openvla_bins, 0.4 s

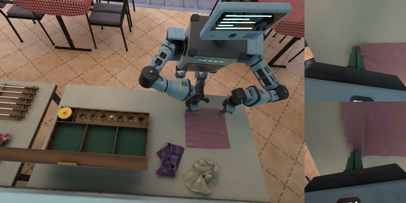R 257 55 1125, -6 50 86, 20 85 -48, 1. L 508 69 1136, -6 51 86, -29 81 -50, 1. Base. Camera 1022, 6 -50 -86

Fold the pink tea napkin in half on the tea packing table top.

127 136 94 128 132 138 0 128 135 94 131 123 120 0 128 128 128
